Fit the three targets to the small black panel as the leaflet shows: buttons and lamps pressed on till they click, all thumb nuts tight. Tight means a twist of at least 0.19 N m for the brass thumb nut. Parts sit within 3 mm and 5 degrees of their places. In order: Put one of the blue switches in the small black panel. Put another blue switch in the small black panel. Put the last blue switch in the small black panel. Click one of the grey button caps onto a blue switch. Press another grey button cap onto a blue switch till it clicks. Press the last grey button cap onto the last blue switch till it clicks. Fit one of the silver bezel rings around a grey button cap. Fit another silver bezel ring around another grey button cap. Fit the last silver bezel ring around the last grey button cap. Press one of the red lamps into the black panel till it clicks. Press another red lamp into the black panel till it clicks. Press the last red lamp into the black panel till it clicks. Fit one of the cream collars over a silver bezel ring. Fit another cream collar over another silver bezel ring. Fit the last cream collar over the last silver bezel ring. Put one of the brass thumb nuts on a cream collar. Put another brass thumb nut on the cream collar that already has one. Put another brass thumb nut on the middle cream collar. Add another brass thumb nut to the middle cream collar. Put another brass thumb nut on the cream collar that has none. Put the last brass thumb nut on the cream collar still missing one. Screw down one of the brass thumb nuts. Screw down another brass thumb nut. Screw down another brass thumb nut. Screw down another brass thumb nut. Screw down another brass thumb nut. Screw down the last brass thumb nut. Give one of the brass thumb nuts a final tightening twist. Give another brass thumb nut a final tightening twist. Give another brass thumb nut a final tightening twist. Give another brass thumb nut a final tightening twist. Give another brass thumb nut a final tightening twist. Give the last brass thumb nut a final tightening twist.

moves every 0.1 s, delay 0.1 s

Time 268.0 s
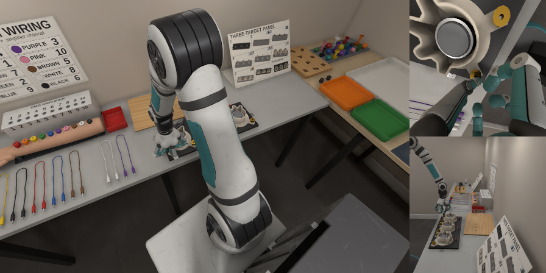C553 R462692375500600500505500400020t500500647i526491608m516522609r484522609l474492608e493545328 E463554

R503503500500474500500
R502505500500498500500
R500505499500525500500
R499504498499544500500
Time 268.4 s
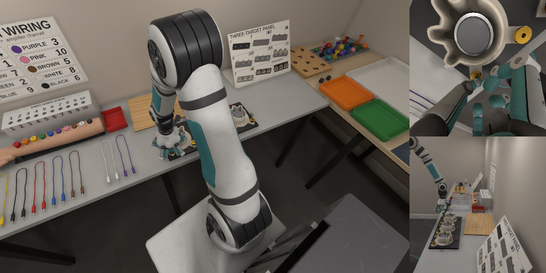C553 R462693376500600501513501401021t500502645i526491608m516522609r484522609l474492608e493545329 E463554

R498504498499551500500
R497504498500552500500t500497502
R497504499500553500500
R497504500500553500500t500496503
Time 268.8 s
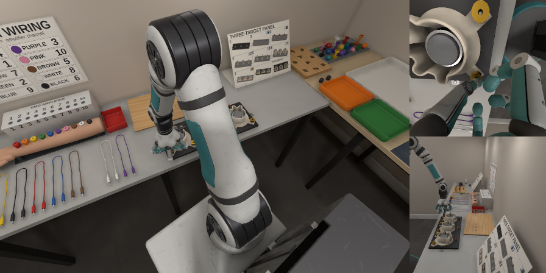C553 R461693376500600500441500419021t500502645i526491608m516522609r484522609l474492608e492546329 E463554

R497504501499553500500
R498504502499553500500t500495503
R498505503500554500500t500496502
R499505503500555500500
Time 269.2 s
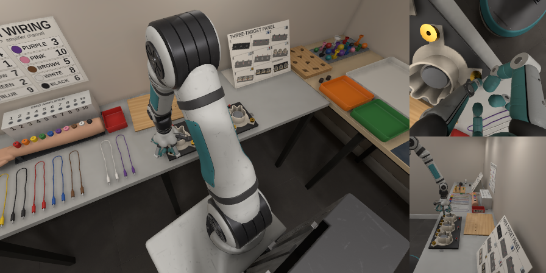C553 R460693377500600500401500484021t500502646i526491608m516522609r484522609l474492608e491546330 E463554

R500505504500555500500
R501505504500555500500t500495502
R501505504500555500500
R502505504500555501500t500494503
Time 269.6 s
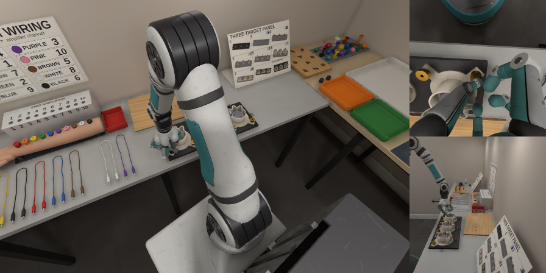C553 R461693379500600499420501560021t500501646i526491608m516522609r484522609l474492608e492547331 E463554

R503504504501555500500t500494503
R504505503500555500500t500494503
R504505502500555500500
R505505501500555500500t500494503
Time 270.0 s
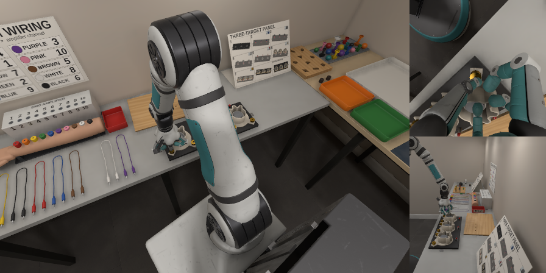C553 R462693380500600500498500600020t500500646i526491608m516522609r484522609l474492608e492546331 E463554

R505505500500555500500
R505505499500555500500
R505505499500555500500
R505505498500555500500t500495503
